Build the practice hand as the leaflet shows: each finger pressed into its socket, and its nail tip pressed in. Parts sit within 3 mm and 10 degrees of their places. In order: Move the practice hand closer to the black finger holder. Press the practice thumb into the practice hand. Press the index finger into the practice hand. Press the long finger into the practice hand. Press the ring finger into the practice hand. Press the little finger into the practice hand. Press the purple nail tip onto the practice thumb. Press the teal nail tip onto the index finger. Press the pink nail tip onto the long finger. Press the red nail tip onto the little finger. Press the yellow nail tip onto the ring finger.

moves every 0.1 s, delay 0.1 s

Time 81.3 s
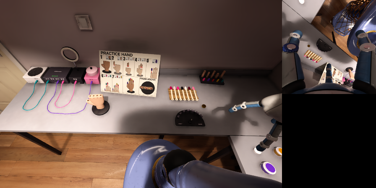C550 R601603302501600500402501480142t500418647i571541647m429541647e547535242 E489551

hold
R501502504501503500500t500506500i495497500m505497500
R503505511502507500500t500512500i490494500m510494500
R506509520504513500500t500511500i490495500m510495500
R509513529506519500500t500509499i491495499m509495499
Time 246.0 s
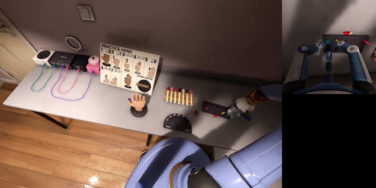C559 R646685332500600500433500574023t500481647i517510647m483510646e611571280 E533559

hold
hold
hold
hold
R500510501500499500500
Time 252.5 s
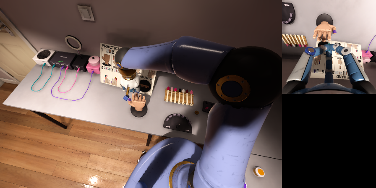C559 R488638341502599514420494560000t500494646i505504647m492504646e541539283 E533559

R498514500500505500500
R498518501e498507511
R500519500500501500500
R501515501
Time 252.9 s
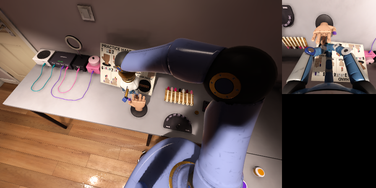C559 R488645341503599513423494564000t500494646i505504647m492504646e539542287 E533559

R500509501
hold
hold
hold
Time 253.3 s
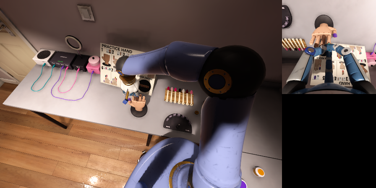C559 R488648342503599513423494564000t500494646i505504647m492504646e539543289 E533559

hold
R501500500
hold
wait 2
R500500500500498500500
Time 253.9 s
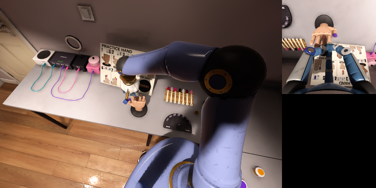C559 R488648342503599513423494564000t500494646i505504647m492504646e539543288 E533559

R501500501500496500500
hold
hold
hold
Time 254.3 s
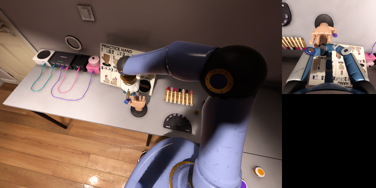C559 R488648342503599513421494561000t500494646i505504647m492504646e539543289 E533559

Ri484490489
hold
hold
R500501500500499500500
hold
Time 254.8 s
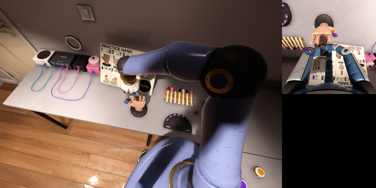C559 R488648342503599513421494561000t500494646i506503647m492504646e539543289 E533559

R500501500
R501502500
R501503500
R500503500
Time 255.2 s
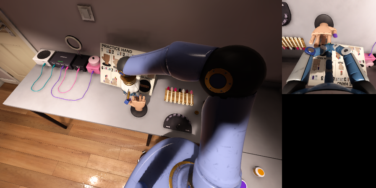C559 R488649342503599513420494560000t500494646i506503647m492504646e539543289 E533559

hold
hold
Rm515493491
hold
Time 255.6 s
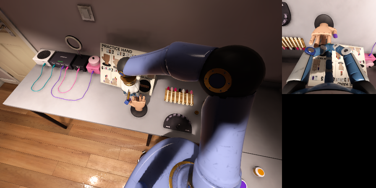C559 R488650342503599514420494560000t500494646i506503647m492504646e539543289 E533559

hold
R500502500
R500504500
R500505500
R500505501
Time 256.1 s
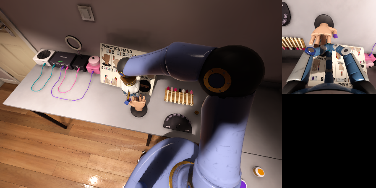C559 R488650342503599514420494560000t500494646i506503647m492504646e539544289 E533559

R500505501i483490488
R500505500
hold
hold
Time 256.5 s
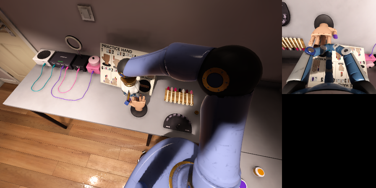C559 R488651342502599514420494560000t500494646i505503646m492504646e539544290 E533559

Rm514493491
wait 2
R501502501
R501500501
R500499501
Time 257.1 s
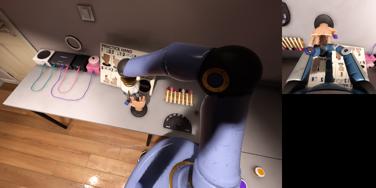C559 R488651342503599514420494560000t500494646i505503646m492504646e539544290 E533559

R500499500
Rm514493492
R500499500i484490489
hold
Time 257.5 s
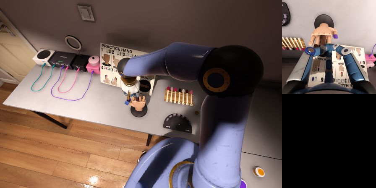C559 R488651342503599513420494560000t500494646i505503646m492504646e539544290 E533559

hold
Rt500506497i491495495m507496496
Rt500501500i499500500m501500500
Rt500499500i501500500m499501500
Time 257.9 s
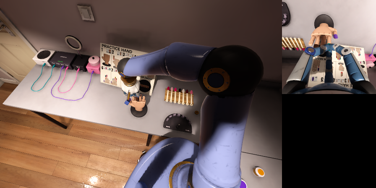C559 R488651342503599513420494560000t500493646i506504647m492505646e539544290 E533559

Rt500499499i501501499m499501499
Rt500498499i501501499m499501499
Rt500497500i502501500m498501500
Rt500491500i508505500m493504500
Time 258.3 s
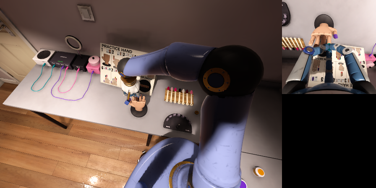C559 R488651342503599513420494560004t500491646i508505646m490506646e539544290 E533559

Rt500488500i511506500m490506500
Rt500490500i510505500m493504500
Rm496502501
Rt500498501
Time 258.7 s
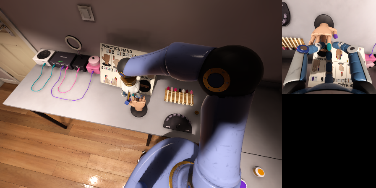C559 R488651342503599513420494560026t500479646i518510646m481511646e539544290 E533559

hold
hold
R500499500
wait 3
R501488500
R505475500
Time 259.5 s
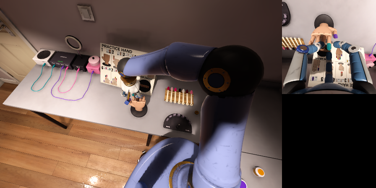C559 R488650342503599513420494560029t500478647i520511647m481511647e539544290 E533559

R521466499500501501500
R538465500499502501500
R554475501498502500500
R564491501497502500500t500502500i498499500m502499500
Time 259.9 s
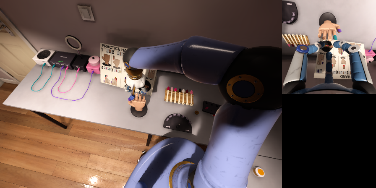C559 R497637342502599514421493561029t500478647i520511647m481511647e545537281 E533559

R566508501497503500500t500505498i495497498m506497498
R565520500497503500500t500502500i498499500m502499500
R561526498497503500500
R559529497498503500500
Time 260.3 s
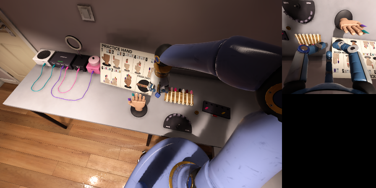C559 R525639343501600510424495564022t500481646i516509646m484509646e555534274 E533559

R559531499498503500500
R559530500498503500500
R558531501498503500500
R558531502499503500500
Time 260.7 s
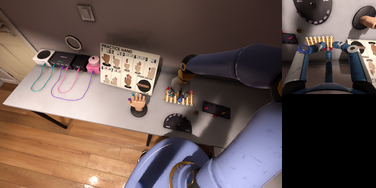C559 R554654342500600506427496568024t500480647i517510647m483510647e568539279 E533559

R559532503499503499500
R561532503498503499500
R561532502498503500500
R560532501499503500500
